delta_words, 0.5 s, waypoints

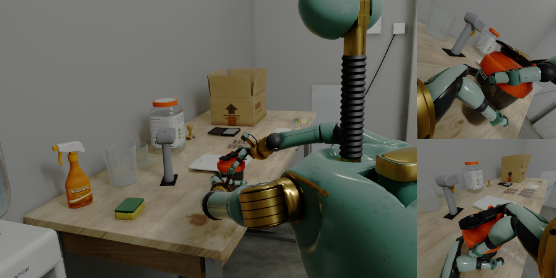R 45 469 1267, -74 67 8, 8 -3 100, 81, tips 13 -6 104, 18 97 99, 3 95 103. L 44 523 1279, 66 17 73, 74 0 -67, 81, tips 13 17 100, 17 -94 102, 3 -96 102. Camera 575, -2 28 96, 100 7 0

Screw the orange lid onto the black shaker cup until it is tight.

R away 4 ccw 17 close 7t500527502i500486505m501480503 L left 2 tipaway 0t500500500i500497498m500500500
